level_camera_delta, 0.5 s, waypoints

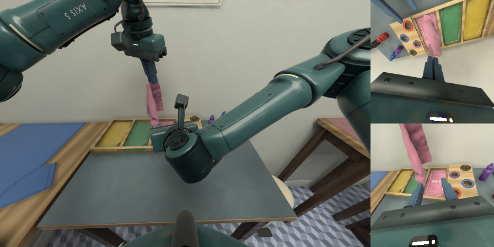R -55 244 309, -29 38 88, 95 0 32, 45. L -105 127 405, 4 97 24, -89 -7 45, 2. Base. Head 0 37. Camera 397, 0 60 80, 100 0 0

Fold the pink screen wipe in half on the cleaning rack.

R500491514507491502495 L489491481501534505499
